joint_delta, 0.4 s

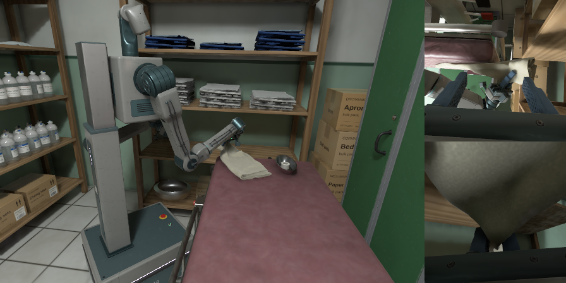R joints 18 -5 97 36 -102 113, 575 -73 713, 12 65 -75, -98 18 -1, 15. L joints -29 0 136 49 -69 125, 351 91 745, 53 -71 -47, 80 60 0, 80. Torso joints 624. Camera -334 -1102 1199, 58 74 -33, 79 -61 2

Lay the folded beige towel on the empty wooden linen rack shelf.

R511499522504474521493 L501500500500498501500 T477
